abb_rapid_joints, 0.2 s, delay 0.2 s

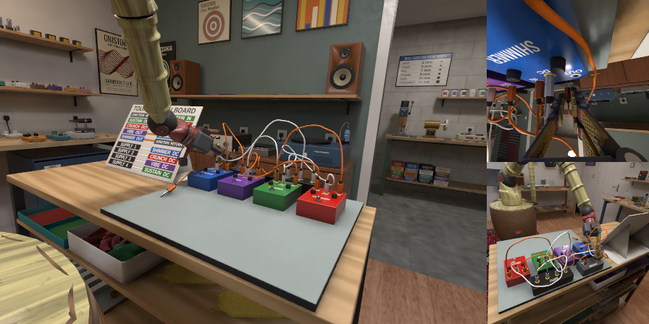R joints -36 48 20 77 -102 47 141, 806 313 84, 84 -28 -47, 31 95 0, 12. Torso joints 256. Camera 120 -207 253, 81 55 -20, 57 -82 4
MoveAbsJ [-35.7,47.5,19.6,77.4,-102.3,47.0,140.5], vmax, fine, tool0;
g_MoveTo 12.3;
Set_torso [255.8];

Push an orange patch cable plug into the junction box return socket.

MoveAbsJ [-35.8,47.4,19.4,77.4,-102.0,46.9,140.1], vmax, fine, tool0;
g_MoveTo 27.3;
